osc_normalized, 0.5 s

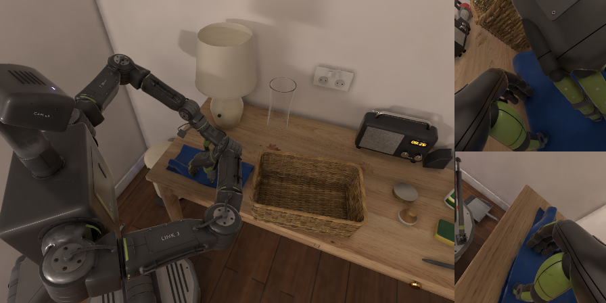R 387 136 26, -3 4 -100, -71 70 4, 60, tips 15 9 124, 21 84 126, 4 85 125, -12 85 122, -27 87 109. L 476 216 29, 2 -3 -100, -72 69 -4, 60, tips 15 -9 124, 21 -84 125, 4 -84 125, -13 -85 122, -28 -87 110. Camera 263 -506 863, 23 64 -73, 93 -36 -3

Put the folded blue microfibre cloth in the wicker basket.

[-0.001, 0.003, -0.025, 0.000, 0.000, 0.000, -0.26, 0.006, -0.002, 0.006, 0.000, 0.000, 0.000, 0.000, 0.000, 0.000, 0.000, 0.000, 0.000, 0.000, 0.000, 0.000, -0.002, -0.003, -0.034, 0.000, 0.000, 0.000, -0.25, 0.000, 0.000, 0.000, 0.000, 0.000, 0.000, 0.000, 0.000, 0.000, 0.000, 0.000, 0.000, 0.000, 0.000, 0.000]
